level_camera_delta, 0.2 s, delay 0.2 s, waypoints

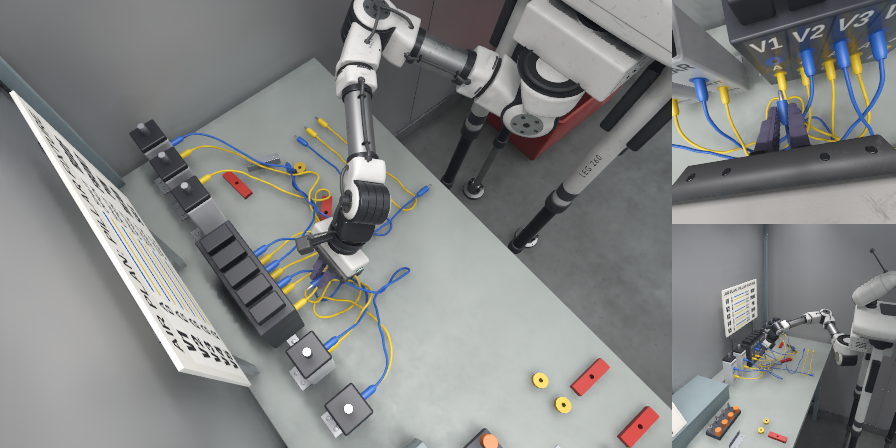R -61 837 238, -39 87 -31, -62 0 79, 12. Base. Camera 1846, -3 92 39, 100 3 0

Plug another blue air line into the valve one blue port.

R492504496500500500488 B500500500
